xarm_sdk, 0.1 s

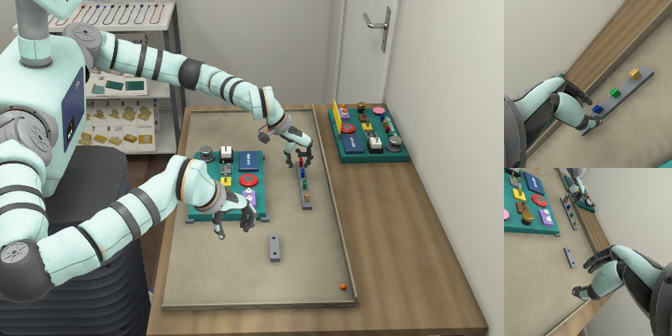R 483 -288 948, 0 0 -100, 85 52 0, 39, tips 12 14 105, 18 65 106, 4 65 105. L 651 49 865, -1 0 -100, -100 0 1, 16, tips 13 -19 105, 13 -58 106, 5 -36 63. Base. Camera 513 -1069 1670, 1 81 -59, 100 -2 -1
right.set_servo_cartesian([483.3, -287.9, 947.8, 179.9, 0.2, 121.4])
right.set_gripper_position(407)
right.move_thumb(12.3, 13.8, 104.5)
right.move_index(18.1, 65.2, 105.6)
right.move_middle(3.6, 64.9, 105.2)
left.set_servo_cartesian([651.1, 49.4, 865.2, 179.6, 0.1, -89.9])
left.set_gripper_position(164)
left.move_thumb(12.7, -19.0, 104.8)
left.move_index(12.9, -58.1, 105.8)
left.move_middle(5.1, -36.3, 62.7)
base.move(0.0, 0.0, 0.0)

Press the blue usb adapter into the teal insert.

right.set_servo_cartesian([483.2, -288.0, 947.7, 179.9, 0.2, 121.4])
right.move_thumb(12.3, 13.9, 104.5)
right.move_index(18.0, 64.9, 105.6)
right.move_middle(3.6, 64.2, 105.2)
left.set_servo_cartesian([663.7, 54.2, 860.4, 180.0, 0.0, -89.8])
left.set_gripper_position(44)
left.move_thumb(13.7, -29.0, 102.8)
left.move_index(13.9, -47.1, 102.8)
left.move_middle(5.1, -36.3, 60.7)
base.move(-0.1, 0.2, 0.0)
